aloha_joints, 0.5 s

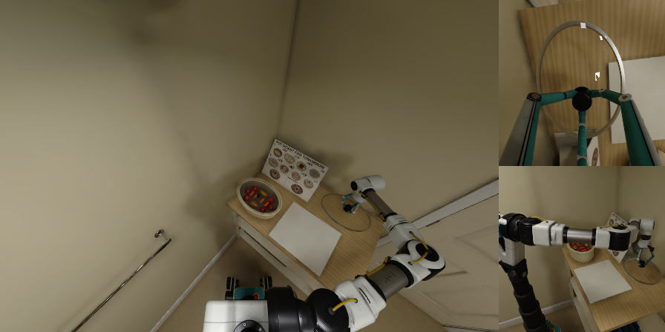R joints 79 73 -94 80 88 -75 -95, 520 -620 152, 0 -1 -100, -23 97 -1, 20, tips 0 -17 199, 13 8 198, -15 9 199. Torso joints 540. Base. Camera 50 -17 1197, 61 1 -79, 0 -100 -1
[1.383, 1.268, -1.645, 1.405, 1.541, -1.310, -1.657, 0.11, 0.000, -0.017, 0.199, 0.013, 0.008, 0.198, -0.015, 0.009, 0.199, 0.540, 0.000, 0.000, 0.000]

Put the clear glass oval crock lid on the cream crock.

[1.458, 1.212, -1.616, 1.687, 1.505, -1.428, -1.322, 0.03, 0.000, 0.003, 0.192, -0.009, -0.004, 0.189, 0.007, -0.008, 0.189, 0.538, 0.000, 0.000, 0.000]
